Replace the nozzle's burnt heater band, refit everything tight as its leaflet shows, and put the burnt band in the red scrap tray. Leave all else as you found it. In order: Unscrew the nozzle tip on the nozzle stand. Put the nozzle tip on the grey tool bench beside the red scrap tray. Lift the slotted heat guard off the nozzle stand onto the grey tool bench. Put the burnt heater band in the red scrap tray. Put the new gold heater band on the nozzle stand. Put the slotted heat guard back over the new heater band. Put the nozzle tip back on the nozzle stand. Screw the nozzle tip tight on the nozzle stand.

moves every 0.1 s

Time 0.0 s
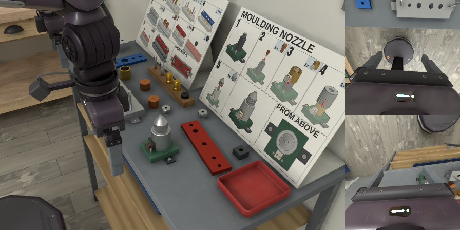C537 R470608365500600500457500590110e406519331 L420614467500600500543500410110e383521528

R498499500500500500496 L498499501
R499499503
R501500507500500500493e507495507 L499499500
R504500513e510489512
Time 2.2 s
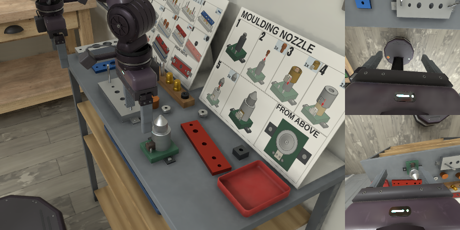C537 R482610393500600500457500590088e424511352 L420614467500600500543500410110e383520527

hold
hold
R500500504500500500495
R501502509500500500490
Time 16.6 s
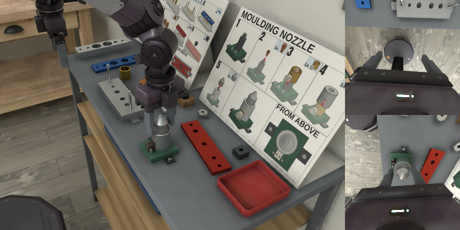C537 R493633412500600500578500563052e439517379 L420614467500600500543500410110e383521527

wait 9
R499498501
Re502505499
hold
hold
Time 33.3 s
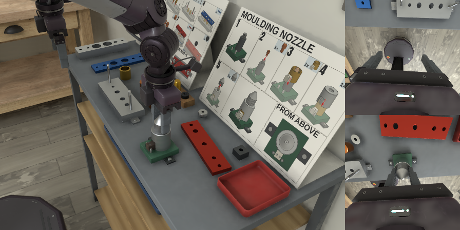C537 R493633413500600501549501413034e440523373 L420614467500600500543500410110e383521527

R499499500500492500500
R499499500500487500500
R499499500500485500500
R499499500500485500500
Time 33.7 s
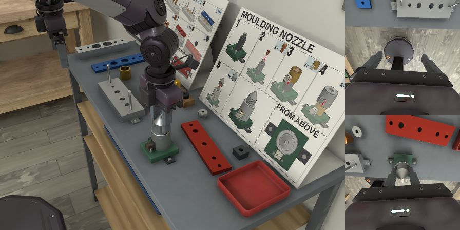C537 R493633413500600501561501420034e440522374 L420614467500600500543500410110e383521527

R499499500500485500500
R499499500500485500500
R499499500500485499500
R499499501500485499500
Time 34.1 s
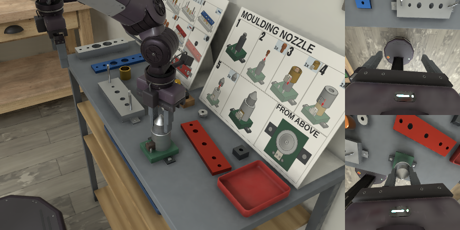C537 R493633413500600501579501439034e440520375 L420614467500600500543500410110e383521527

R498499501500485500500
R498499501500485500500
R499499500500485500500
R499499500500485500500
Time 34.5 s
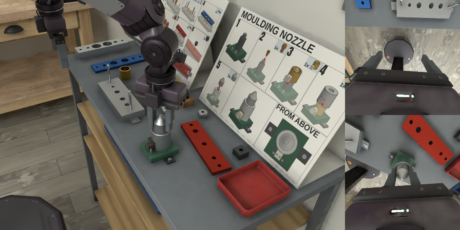C537 R493633413500600501590501456034e439518377 L420614467500600500543500410110e383521527

R499498500500485499500
R499498500500485499500
R499498501500485500500
R499498501500485500500
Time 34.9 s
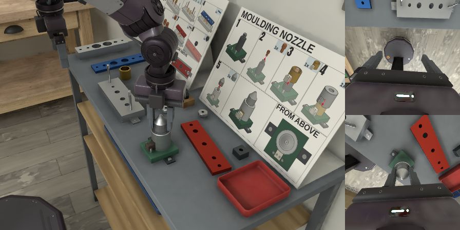C537 R493633413500600501598501482034e439517379 L420614467500600500543500410110e383521527

R499498501500486499500
R499498500500488499500
hold
hold
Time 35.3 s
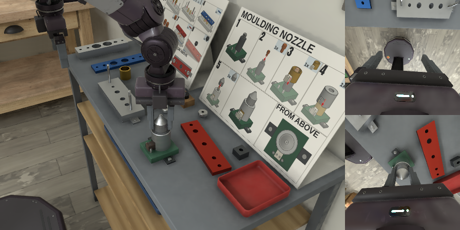C537 R493633413500600501600500498034e439516379 L420614467500600500543500410110e383521527

R499498501500500500500
hold
hold
R499498501500495500500
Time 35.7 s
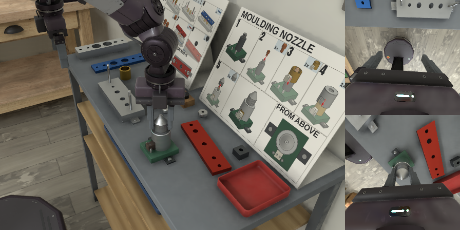C537 R493633413500600501600500498034e439517379 L420614467500600500543500410110e383521527

R498498500500483499500
R498498500500474499500
R498498500500471499500
R498498501500470499500
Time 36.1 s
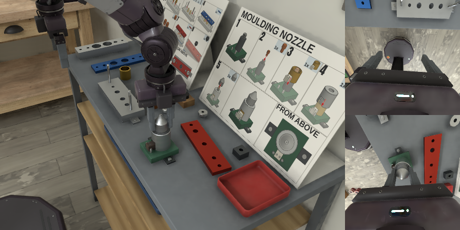C537 R493633413500600501595500532034e439516379 L420614467500600500543500410110e383521527

R498498501500470499500
R498498501500475499500
R499498501500486499500
hold
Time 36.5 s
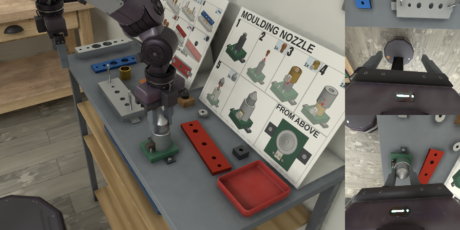C537 R493633413500600501578500563034e439516379 L420614467500600500543500410110e383521527

hold
R498499500500500500518
hold
hold
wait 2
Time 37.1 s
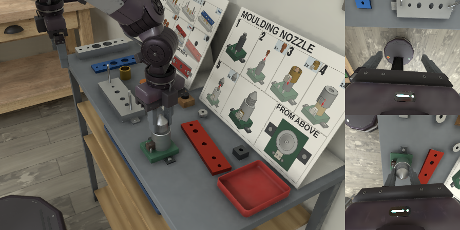C537 R493633413500600501577500564041e439517379 L420614467500600500543500410110e383521527

hold
hold
hold
R499499501
hold
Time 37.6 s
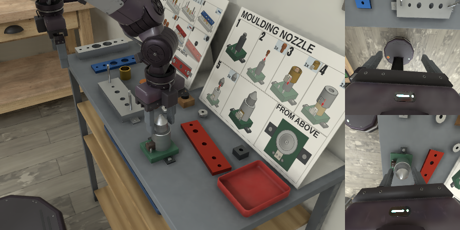C537 R493633413500600501577500563052e439517379 L420614467500600500543500410110e383521527

hold
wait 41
R499499500500492500500e502505499
R499499500500484500500e503506498
R498499500500482499500
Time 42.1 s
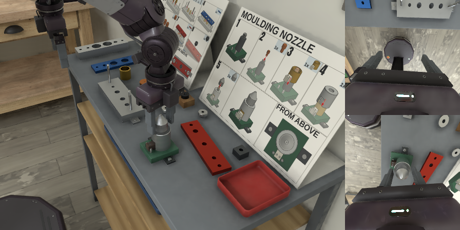C537 R493633413499600501571500570052e439518378 L420614467500600500543500410110e383521527

R498498501500481499500e501502503
R499498501500481500500
R499498500500483500500e502503503
R499499500500490499500
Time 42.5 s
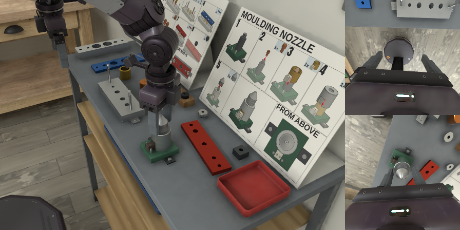C537 R493632413500600501549500587052e439517378 L420614467500600500543500410110e383521527

R498500500500497500500
hold
hold
R499499500500500500494
hold
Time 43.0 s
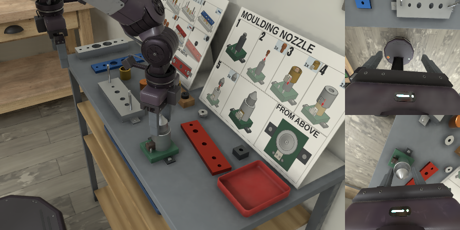C537 R493633413500600501543499590052e439518378 L420614467500600500543500410110e383521527

hold
R498498501
R498498501500500499494
hold
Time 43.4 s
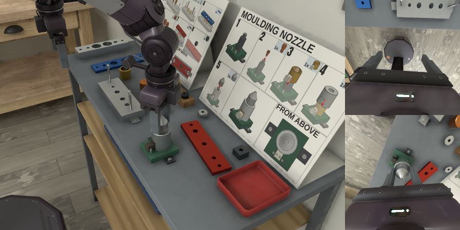C537 R493632413500600501543499590040e439517378 L420614467500600500543500410110e383521527

R498499500500500500494
hold
R499499500500500500494
hold
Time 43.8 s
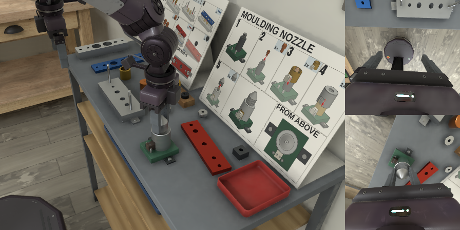C537 R493632413500600501543499590034e439517378 L420614467500600500543500410110e383521527

hold
hold
hold
hold
hold
hold
hold
hold
R499499501
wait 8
R498499500
hold
hold
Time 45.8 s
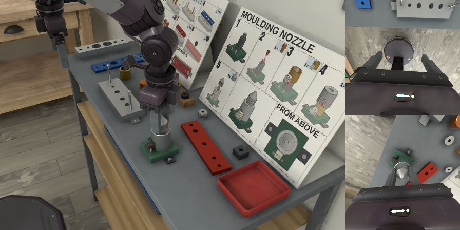C537 R493632413500600501543500590034e439517378 L420614467500600500543500410110e383521527

R498499500500500500500
hold
R498499501500498500500
R498499500500495499500
hold
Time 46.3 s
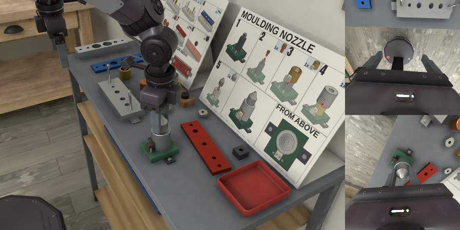C537 R493632413500600500540500592034e439517378 L420614467500600500543500410110e383521527

hold
hold
hold
hold
R498499500500500500500
hold
hold
R497499500
hold
R498499500
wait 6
R498498500
hold
R498497500
hold
R498499500
hold
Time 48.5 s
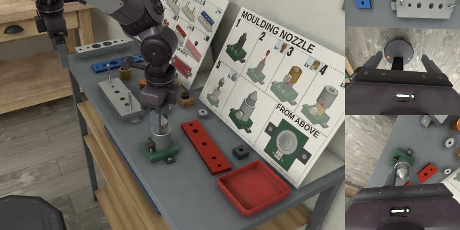C537 R493632413500600500539500592033e439517378 L420614467500600500543500410110e383521527

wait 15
R498499500500500500518
hold
hold
hold
hold
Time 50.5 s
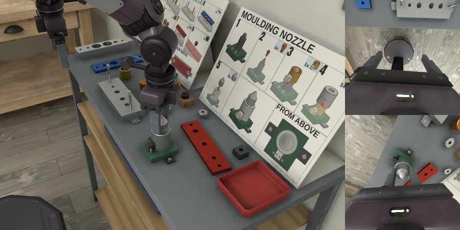C537 R493633413500600500539500592043e439517378 L420614467500600500543500410110e383521527

hold
hold
hold
hold
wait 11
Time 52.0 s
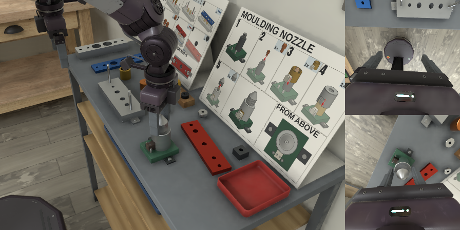C537 R493632413500600500539500592051e439517378 L420614467500600500543500410110e383521527

R499499501500504500500
R499499501500511500500
R499499500500517500500
R499498500500519500500
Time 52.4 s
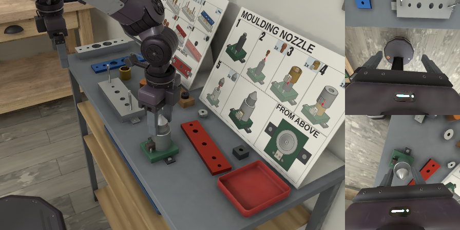C537 R493632413500600501556500583051e439518378 L420614467500600500543500410110e383521527

R499498500500519500500
R499499500500519500500
R498499500500515500500
R498499500500507500500
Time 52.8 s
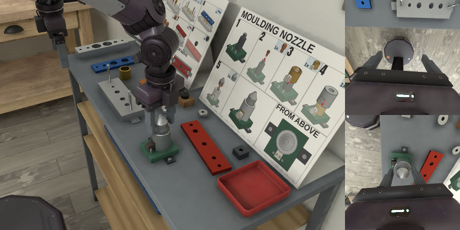C537 R493632413500600500574500567051e439519376 L420614467500600500543500410110e383521527

R498499501
hold
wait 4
R499499501500500500494
hold
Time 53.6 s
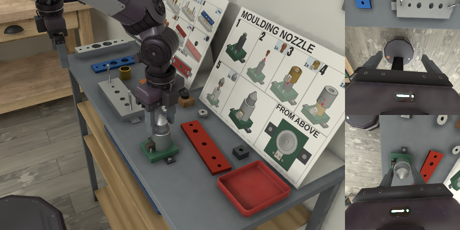C537 R493632413500600501575500567051e439519376 L420614467500600500543500410110e383521527

R498499500
hold
hold
hold
hold
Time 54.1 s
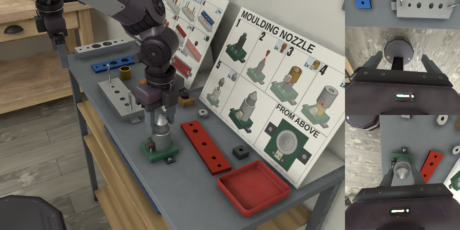C537 R493632413500600501575500567051e439519376 L420614467500600500543500410110e383521527

hold
R499499501499500500494
hold
R498499501500500499494
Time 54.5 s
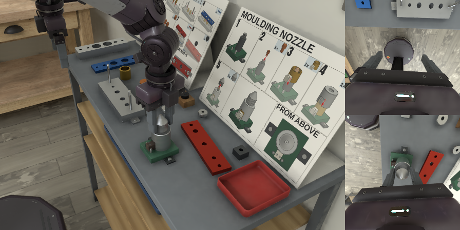C537 R493633413500600500575500567036e440519377 L420614467500600500543500410110e383521527

hold
R498498500500500500494
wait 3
R499498500500500500494
hold
hold
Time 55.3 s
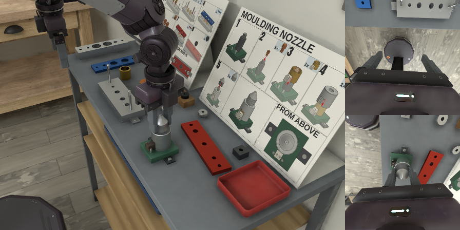C537 R493633413500600500575500567034e439519376 L420614467500600500543500410110e383521527

hold
hold
hold
hold
hold
R498498500
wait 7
R498498500500495500500
R498498500500485500500
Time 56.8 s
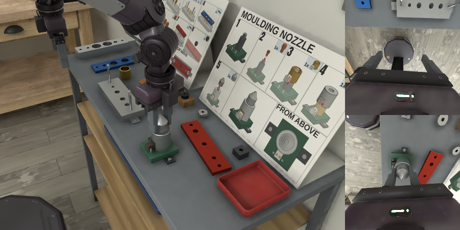C537 R493633413500600500573500569034e439519376 L420614467500600500543500410110e383521527

R498498500500477499500
R498498500500479499500
hold
R498498500500497500500
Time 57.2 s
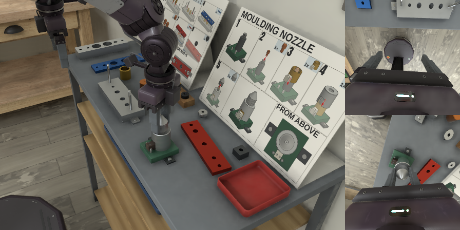C537 R493632413500600500552500585034e439517378 L420614467500600500543500410110e383521527

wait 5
R498497500
hold
R498499500
hold
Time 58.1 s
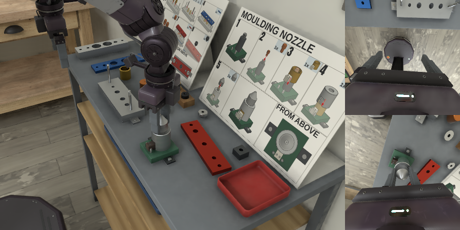C537 R493632413500600500551500586034e439517378 L420614467500600500543500410110e383521527

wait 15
R498499500500500500518
hold
hold
hold
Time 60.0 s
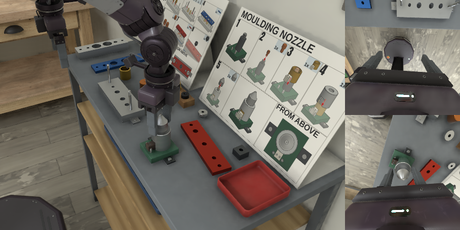C537 R493633413500600500551500586052e439517378 L420614467500600500543500410110e383521527

hold
hold
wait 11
R499499501500507500500
R499499501500519500500
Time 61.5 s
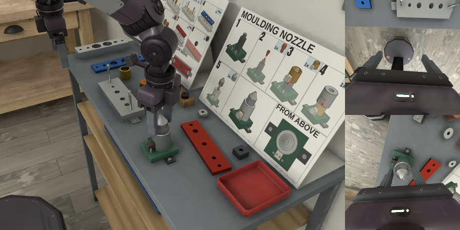C537 R493633413499600500559500581052e439517378 L420614467500600500543500410110e383521527

R499499500500527500500
R499498500500530500500
R499498500500530500500
R498499500500529500500
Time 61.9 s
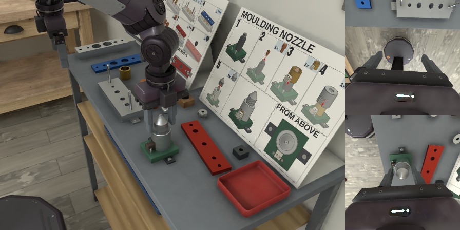C537 R493632413499600501586500552052e439520376 L420614467500600500543500410110e383521527

R498500500500529500500
R499499500500529500500
R499499500500530501500
R499499501500530501500
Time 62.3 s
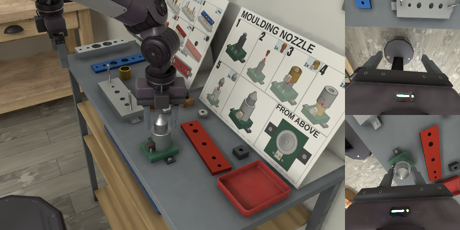C537 R493633413499600501600501502052e440523373 L420614467500600500543500410110e383521527

R498499500499529500500
R498498500499529500500
R498499501500530500500
R498499500500530500500
